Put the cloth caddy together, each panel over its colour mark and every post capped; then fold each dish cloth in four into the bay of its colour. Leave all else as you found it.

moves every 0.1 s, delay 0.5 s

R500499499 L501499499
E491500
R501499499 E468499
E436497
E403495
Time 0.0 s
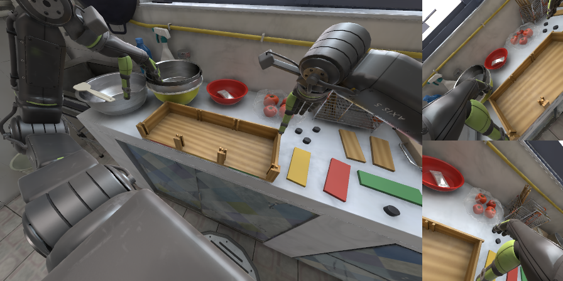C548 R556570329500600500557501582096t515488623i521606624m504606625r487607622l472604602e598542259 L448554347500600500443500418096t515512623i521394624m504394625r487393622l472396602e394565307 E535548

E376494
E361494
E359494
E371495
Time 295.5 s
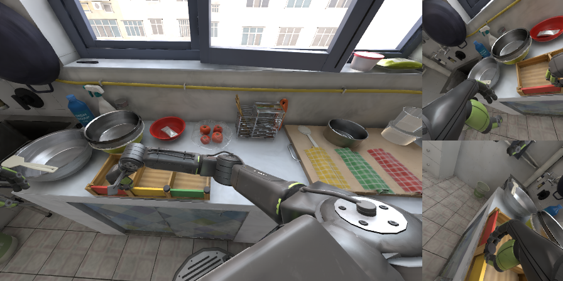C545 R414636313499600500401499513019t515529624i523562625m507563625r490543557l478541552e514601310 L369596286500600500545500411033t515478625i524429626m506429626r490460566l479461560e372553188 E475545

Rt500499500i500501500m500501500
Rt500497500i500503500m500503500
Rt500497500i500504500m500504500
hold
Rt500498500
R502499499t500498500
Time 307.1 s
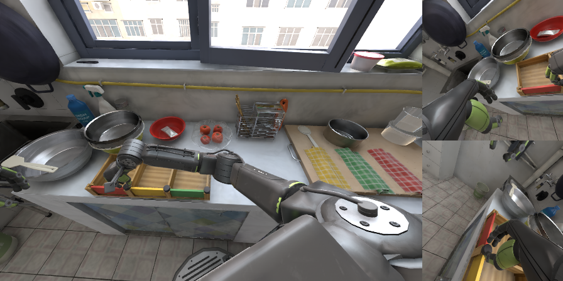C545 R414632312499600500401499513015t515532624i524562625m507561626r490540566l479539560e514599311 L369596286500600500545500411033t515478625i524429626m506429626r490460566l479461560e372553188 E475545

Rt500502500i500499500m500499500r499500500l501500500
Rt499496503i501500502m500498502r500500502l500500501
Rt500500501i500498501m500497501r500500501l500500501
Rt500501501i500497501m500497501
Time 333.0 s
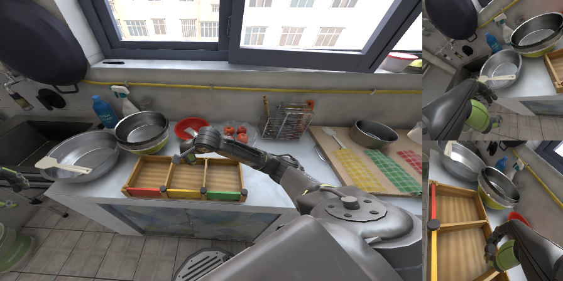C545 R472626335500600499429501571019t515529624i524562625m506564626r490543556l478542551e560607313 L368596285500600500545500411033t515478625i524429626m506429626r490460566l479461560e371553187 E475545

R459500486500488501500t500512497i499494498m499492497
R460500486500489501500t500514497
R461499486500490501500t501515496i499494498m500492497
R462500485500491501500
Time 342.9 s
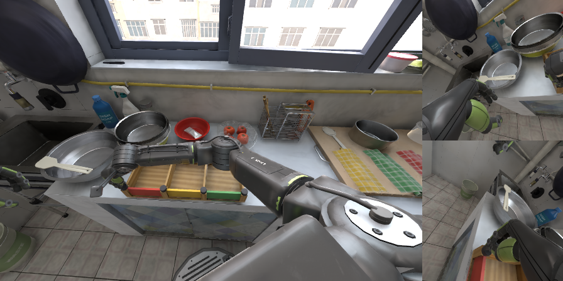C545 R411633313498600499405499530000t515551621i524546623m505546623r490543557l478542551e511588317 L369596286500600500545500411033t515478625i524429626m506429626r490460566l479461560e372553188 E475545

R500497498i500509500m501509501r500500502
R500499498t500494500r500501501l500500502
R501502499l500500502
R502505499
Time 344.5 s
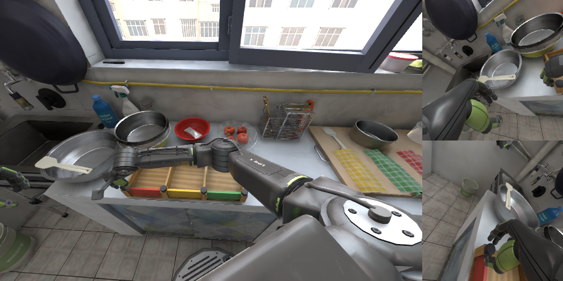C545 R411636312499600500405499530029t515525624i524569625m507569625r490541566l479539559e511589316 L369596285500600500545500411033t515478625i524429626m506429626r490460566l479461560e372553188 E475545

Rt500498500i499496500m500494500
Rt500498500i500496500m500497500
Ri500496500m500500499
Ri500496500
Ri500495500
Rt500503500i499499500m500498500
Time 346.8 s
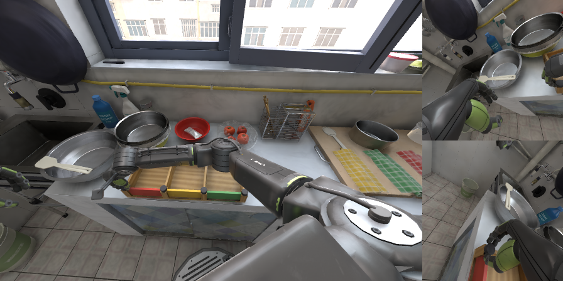C545 R411635312499600500405499530022t515526624i524562626m507563626r490540563l479540557e512589316 L369596285500600500545500411033t515478625i524429626m506429626r490460566l479461560e372553187 E475545

Rt500502500i500498500
hold
hold
R501498499
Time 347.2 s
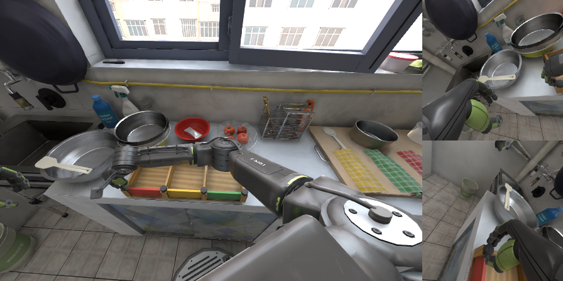C545 R411634312499600500405499530020t515527624i523561625m507562625r490540563l479540557e511588316 L369596285500600500545500411033t515478625i524429626m506429626r490460566l479461560e372553188 E475545

R502496499i500499500
R503493499t500501500m500499500e499494502
R504491501500501500500t500498500i500502500m500501500
R510486505500503500500t500496500i500505500m500505500
R518483509500505500500t500495500i500508500m500507500r500500502l500500501
R527480513500507499500t500492500i500512500m500512500l500500502
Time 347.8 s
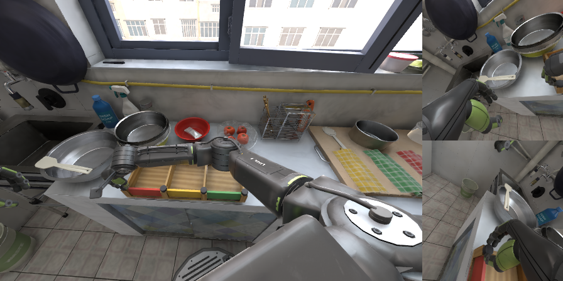C545 R411633312499600500405499530018t515528624i524560625m507561625r490540563l479540557e511588316 L369596285500600500545500411033t515478625i524429626m506429626r490460566l479461560e372553188 E475545

R535480516500509499500t500497500i500507500m500506500r500500502
R541483517500510500500t500495500i500507500m500507500r500500502
R544488516499510500500i500504500l500499501e535496513
R546491516499511499500t500497500
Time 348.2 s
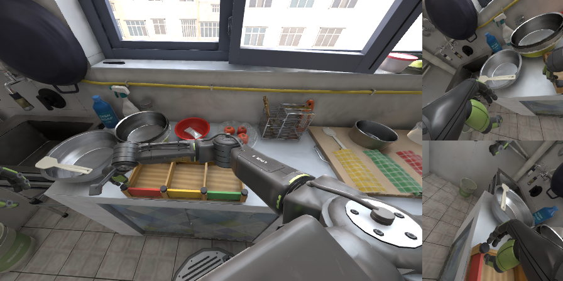C545 R415629314499600500406499534026t515525624i524565625m507566625r490540563l479540557e515586319 L369596286500600500545500411033t515478625i524429626m506429626r490460566l479461560e372553188 E475545

R546493516500511499500t500498500i500502500m500502500
R546494516500510499500l501500500
R546493516500510499500t500498500i500501500
R546493516500510500500i500501500
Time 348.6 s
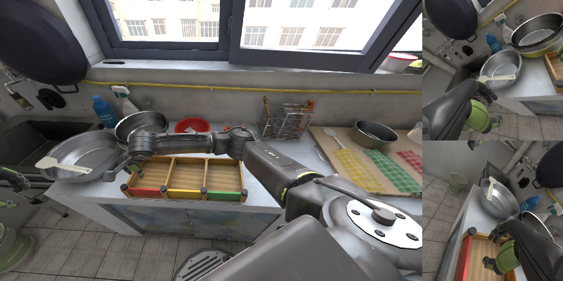C545 R431622322499600500412500547041t515519624i524575625m507575625r490540566l478539559e528584325 L369596285500600500545500411033t515478625i524429626m506429626r490460566l479461560e372553187 E475545

R545494516500510500500i500501500m500501500e538494501
R544494515499510499500i500501500
R544493515499510499500t500499500i500501500m500501500
R545492516500510500500i500501500
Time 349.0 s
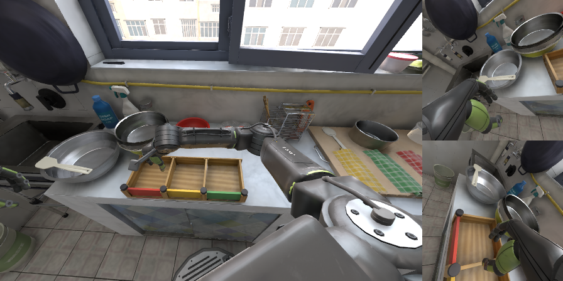C545 R450619329500600500420500560045t515517624i524577625m507577625r490540566l479539559e545584328 L369596285500600500545500411033t515478625i524429626m506429626r490460566l479461560e372553187 E475545

R545492516500510500500t500499500i500501500m500501500
R546493516500511500500t500499500i500501500
R546494516500511499500t500498500i500502500m499502500
R546494517500510499500i500501500e537486487
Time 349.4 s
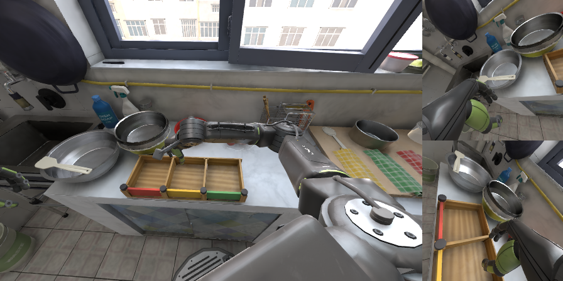C545 R471616337500600499432500573047t515516624i524578625m507578625r490540566l479539559e562581327 L368596285500600500545500411033t515478625i524429626m506429626r490460566l479461560e372553187 E475545

R545494518500510500500i500501500m500501500
R541494516500509500500
R536495512500508500500
R526496508500505500500
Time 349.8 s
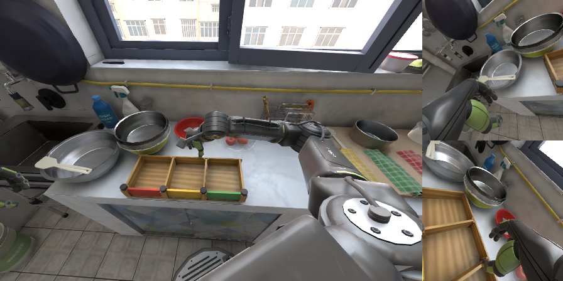C545 R488614343500600500443500582050t515515624i524579625m507579625r490540566l479539559e579578323 L368596285500600500545500411033t515478625i524429626m506429626r490460566l479461560e371553187 E475545

R515497505500503500500
R507498502
hold
hold
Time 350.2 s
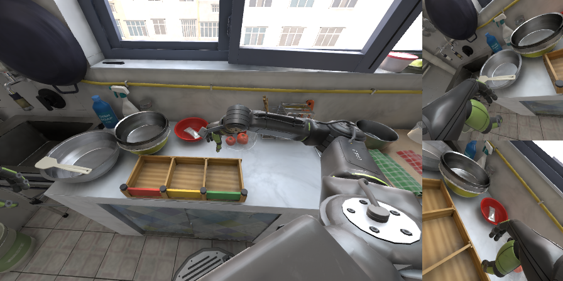C545 R505612350500600500454500589052t515514624i524580625m507580625r490540566l479539559e593573316 L368596285500600500545500411033t515478625i524429626m506429626r490460566l479461560e371553187 E475545

hold
hold
hold
B499496498
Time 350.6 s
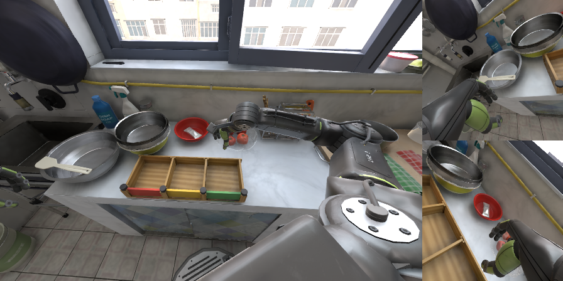C545 R509611352500600500457500590052t515514624i524580625m507580625r490540566l479539559e596572314 L368596285500600500545500411033t515478625i524429626m506429626r490460566l479461560e371553187 E475545

B497489494
B494481489
B491473485
B489465480
B487458477
B484452473
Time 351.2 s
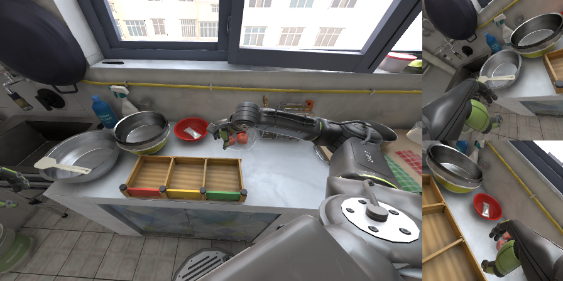C545 R510611352500600500457500590052t515514624i524580625m507580625r490540566l479539559e597572315 L369596286500600500545500411033t515478625i524429626m506429626r490460566l479461560e373553188 E475545

B482447471
B481443468
B479439465
B478437464
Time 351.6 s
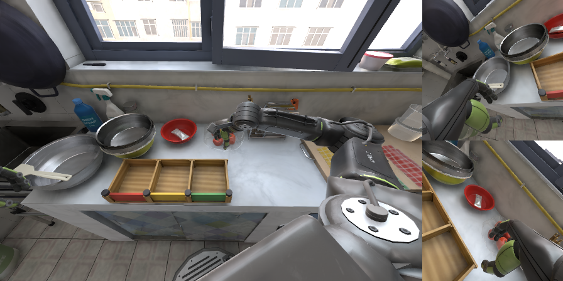C545 R510611352500600500457500590052t515514624i524580625m507580625r490540566l479539559e597571314 L369596286500600500545500411033t515478625i524429626m506429626r490460566l479461560e372553188 E475545

L501499499 B478434463
B478433462
B477432461
B477434463
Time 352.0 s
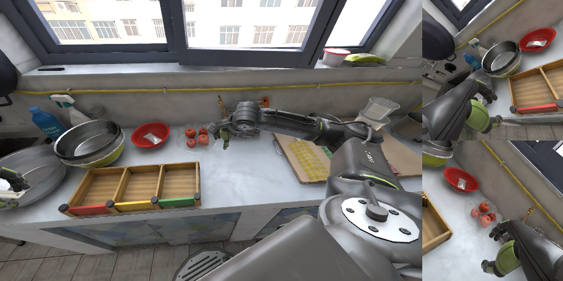C545 R510611352500600500457500590052t515514624i524580625m507580625r490540566l479539559e596572314 L369596285500600500545500411033t515478625i524429626m506429626r490460566l479461560e372553187 E475545

B478436464
B479439465
B481443467
B483448471
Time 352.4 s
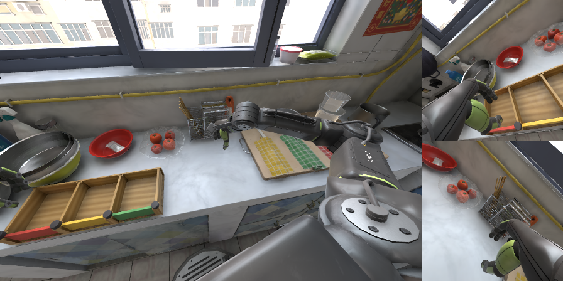C545 R509611352500600500457500590052t515514624i524580625m507580625r490540566l479539559e596572314 L368596285500600500545500411033t515478625i524429626m506429626r490460566l479461560e371553187 E475545

B485453474
B486459477
B488465480
B491473485
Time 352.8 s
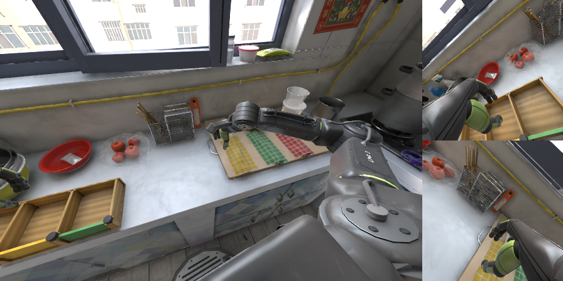C545 R509611352500600500457500590052t515514624i524580625m507580625r490540566l479539559e595572314 L368595285500600500545500411033t515478625i524429626m506429626r490460566l479461560e370553187 E475545

B494480489
B497488494
hold
hold
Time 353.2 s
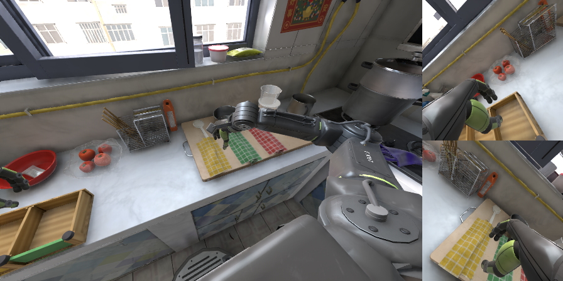C545 R509611352499600500457500590052t515514624i524580625m507580625r490540566l479539559e592572315 L368596285500600500545500411033t515478625i524429626m506429626r490460566l479461560e369553186 E475545

hold
hold
hold
hold
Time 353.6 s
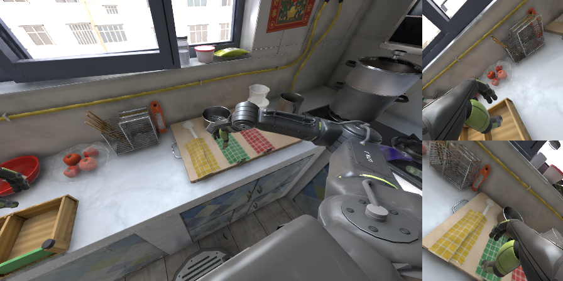C545 R509611352500600500457500590052t515514624i524580625m507580625r490540566l479539559e594572314 L368596285500600500545500411033t515478625i524429626m506429626r490460566l479461560e370553187 E475545

hold
hold
hold
E503501
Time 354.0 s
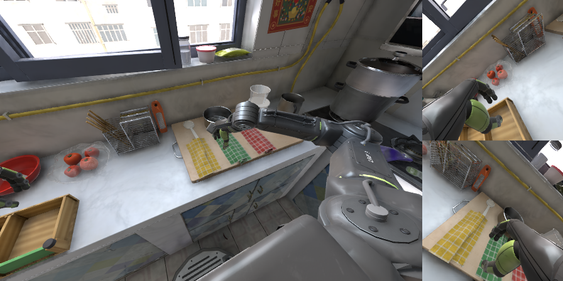C545 R509611352500600500457500590052t515514624i524580625m507580625r490540566l479539559e596572315 L368596285500600500545500411033t515478625i524429626m506429626r490460566l479461560e371553188 E475545

E517505
E535510
E543513
E533510
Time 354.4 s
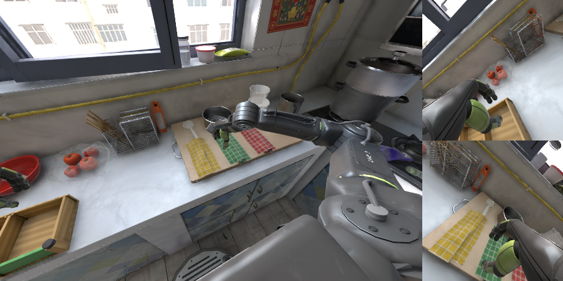C545 R509611352500600500457500590052t515514624i524580625m507580625r490540566l479539559e595572315 L368596285500600500545500411033t515478625i524429626m506429626r490460566l479461560e371553187 E475545

hold
hold
hold
hold
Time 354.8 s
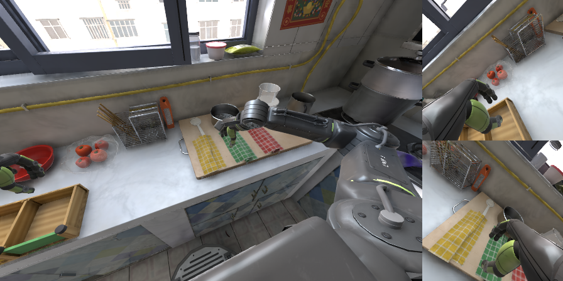C547 R523610350500600500467500594052t515514624i524580625m507580625r490540566l479539559e605571304 L376595300500600500535500406033t515478625i524429626m506429626r490460566l479461560e368552202 E481547

hold
hold
R500500501500499500500 L505500500500502500500
R498500503500497500500 L511501501500504500500i500499500
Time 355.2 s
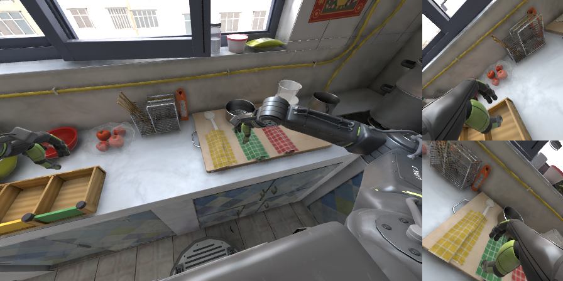C548 R531610349500600500473500596052t515514624i524580625m507580625r490540566l479539559e609570297 L380595308500600500529500404033t515478625i524429626m506429626r490460566l479461560e367552211 E485548

R495502507500494500500 L521503503500507500500
R493503510500492500500t500501500 L530504505500511500500
R491504513500490500500i500499500m500499500 L537506507500514500500
R489504515501488500500m499500500 L542506508500515500500
R489504516501488500500t501506500i500497500m500498500r500500499 L543507508500516500500
R489505515500488501500t500502500i500498500m500498500r499500500 L544508508500516500500t500501500m500499500
